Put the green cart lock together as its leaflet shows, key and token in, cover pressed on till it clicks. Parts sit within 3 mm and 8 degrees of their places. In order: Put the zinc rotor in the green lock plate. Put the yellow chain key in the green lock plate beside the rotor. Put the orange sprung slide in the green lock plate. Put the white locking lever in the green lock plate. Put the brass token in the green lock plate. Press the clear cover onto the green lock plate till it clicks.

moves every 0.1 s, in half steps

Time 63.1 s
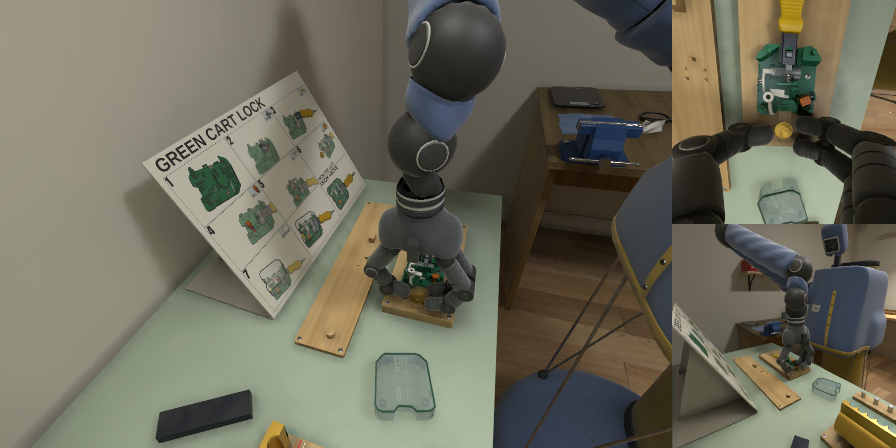C538 R527612342505600499594495465024t500476659i515522660m485522660e542478439

R507486483e504490487
R512490472500500502500
R515496469
R512500476
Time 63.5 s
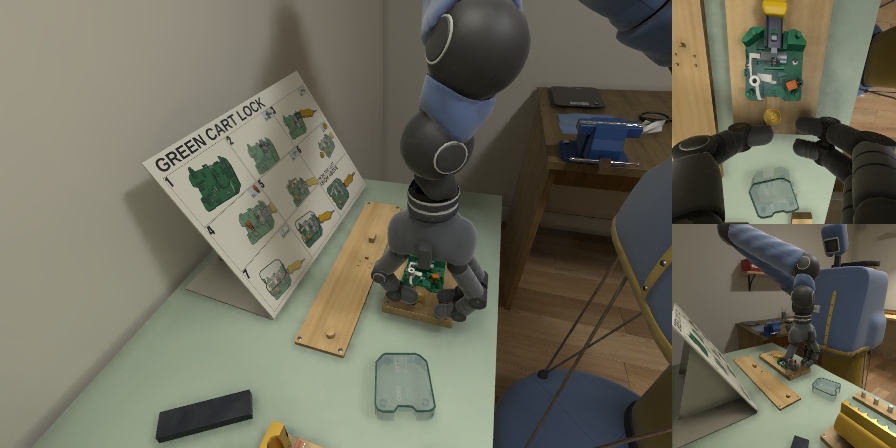C538 R529611337504600499594496465024t500476659i515522660m485522660e542476435

R508504485
R505508491
R504506499
R505502507
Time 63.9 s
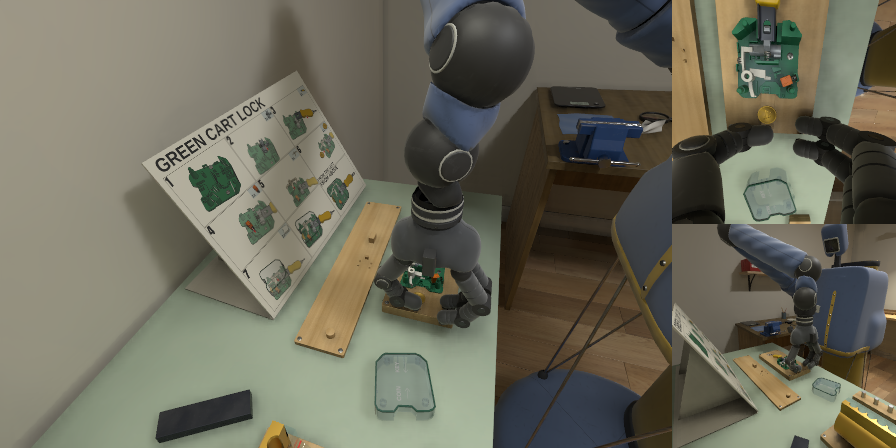C538 R530612336504600499594496465024t500476659i515522660m485522660e541478433

R506498513
R509498517
R509498517
R508500515
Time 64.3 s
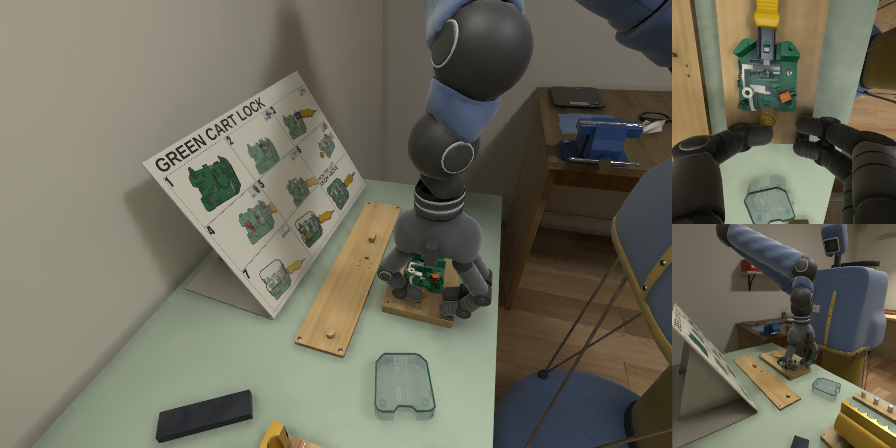C538 R531612340504600499594496465024t500476659i515522660m485522660e542477437

R508500513
R506498511500500500500
R506498509
R505498505
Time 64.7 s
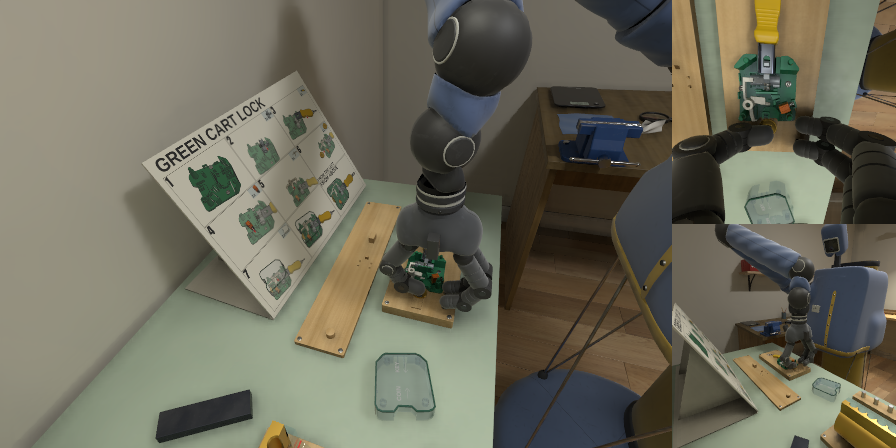C538 R532612342504600498594496465023t500476659i515522660m485522660e543478440

R502498502
hold
R501496496
R498492490
R498484488e503490493
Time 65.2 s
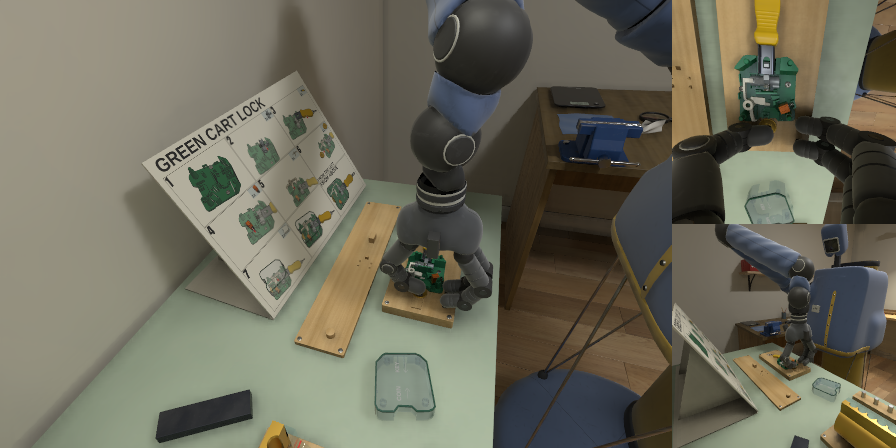C538 R532611342504600498594496465024t500476659i515522660m485522660e543477440

R498474490e510480496
R499470494
R502474498
R502484498
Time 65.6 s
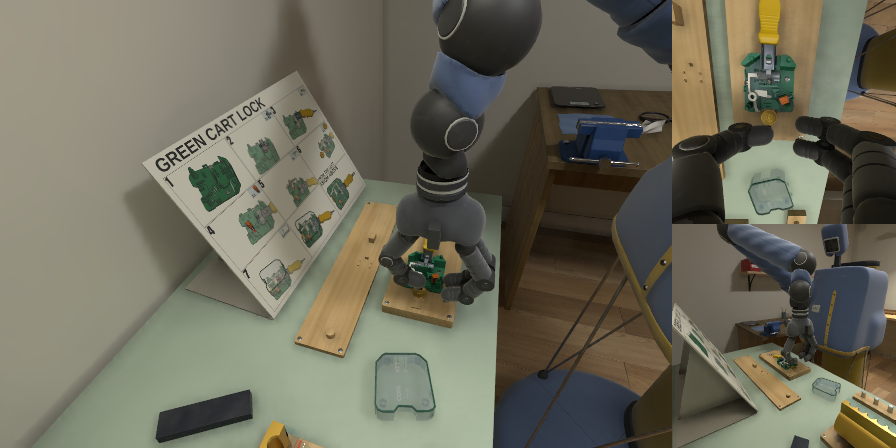C538 R532607341504600499594496465024t500476659i515522660m485522660e546473440

hold
hold
hold
hold
hold
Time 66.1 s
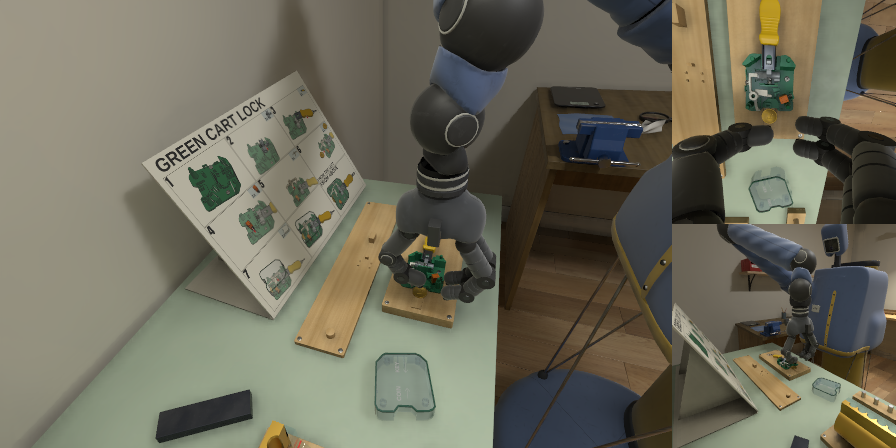C538 R532605341504600499594496465024t500476659i515522660m485522660e546473440

R499504492
R496512486
R496518485
R496520486
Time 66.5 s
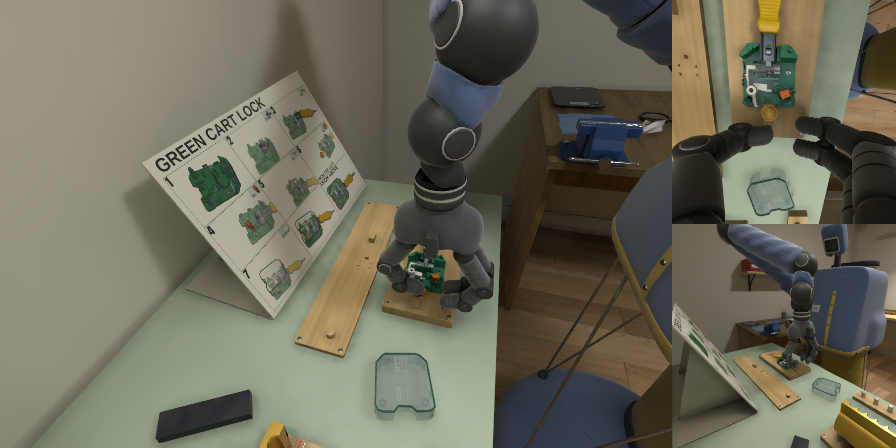C538 R531609339504600499594496465024t500476659i515522660m485522660e544475437

R499518492
R501516496
R502512498
R502506498
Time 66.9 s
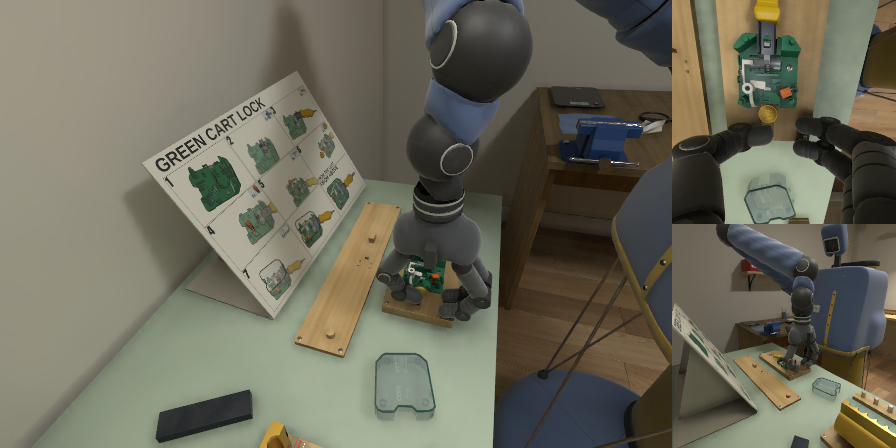C538 R531612338504600499594496465024t500476659i515522660m485522660e542477436

R502502498
hold
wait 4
R500500498
hold
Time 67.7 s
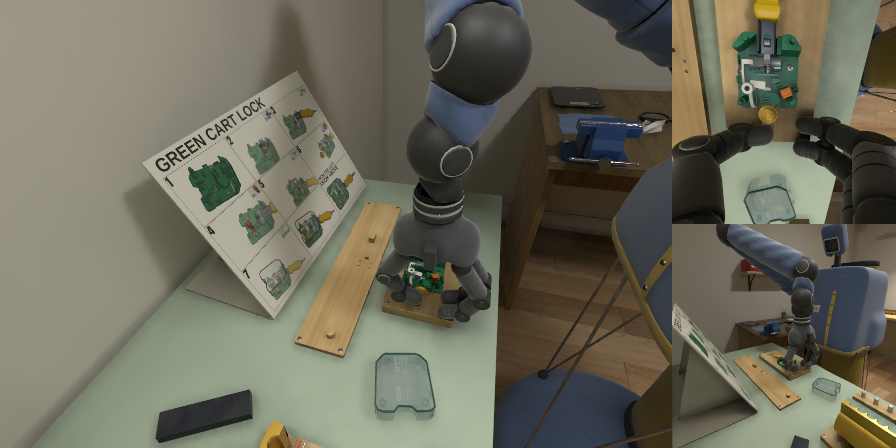C538 R531613338504600498594496465024t500476659i515522660m485522660e542478436

hold
hold
R502500498
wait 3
R502500498
hold
hold
R505500503
R505500507
R506500511
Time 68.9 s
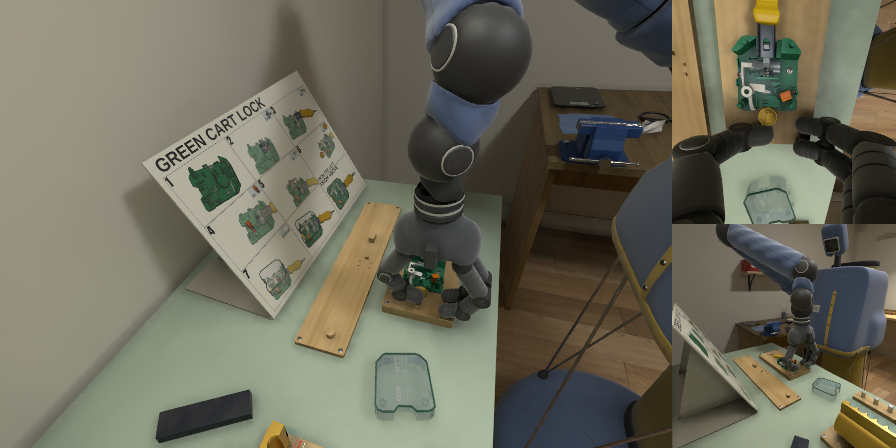C538 R531613339504600499594496465023t500476658i515522660m485522660e542478437

R506500513
R506498511
R506498509
R505498505
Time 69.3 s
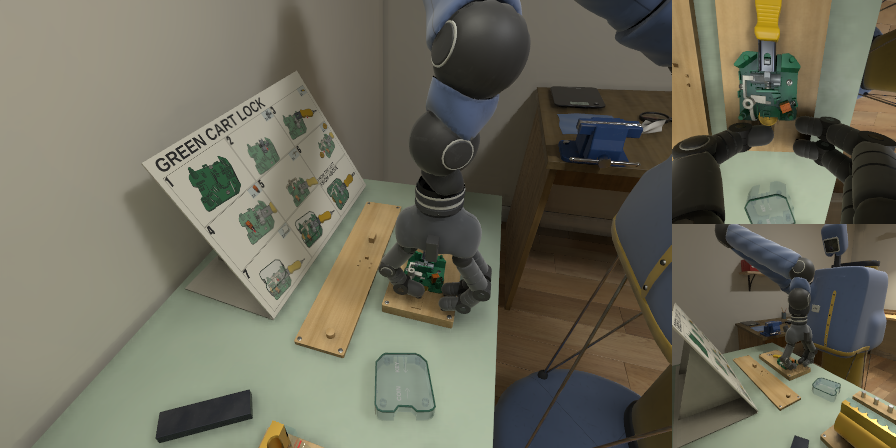C538 R532613342504600498594496465023t500476658i515522660m485522660e543478440

R505498503
Rt500499501
hold
hold
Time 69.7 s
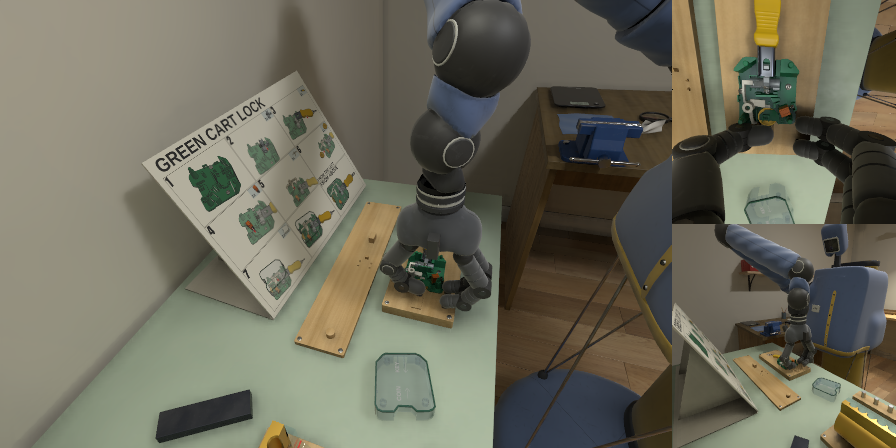C538 R532613343504600498594496465023t500476659i515522660m485522660e543478441

R499494492
R496488488e503492493
R498476490e508484497
R501468492t500500499e511482502
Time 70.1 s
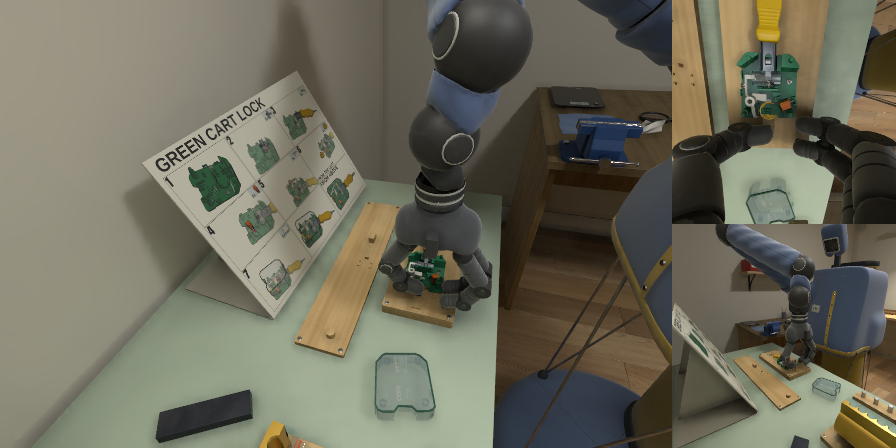C538 R532610341504600499594496465024t500475659i515522660m485522660e544476440

R501470496
R501478496
R499488496
hold
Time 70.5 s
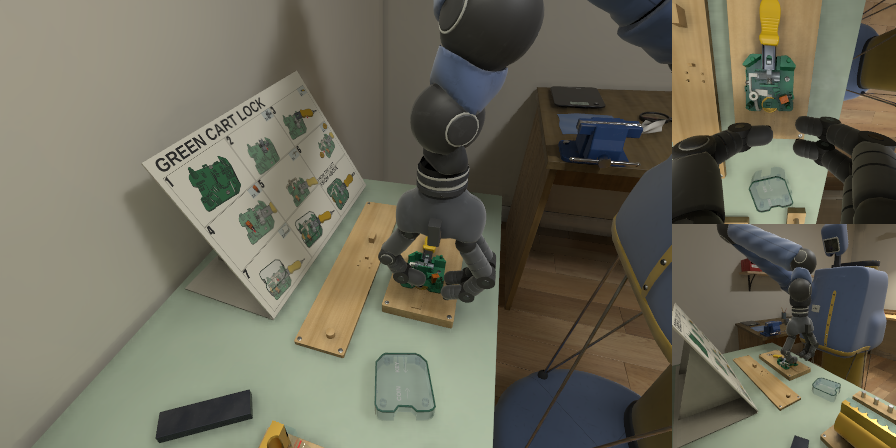C538 R532605341504600499594496465024t500476658i515522660m485522660e546473440

hold
hold
hold
R499484492t500492500i500509500m500509500
R495470483500498500500t500486504i500517507m500517507
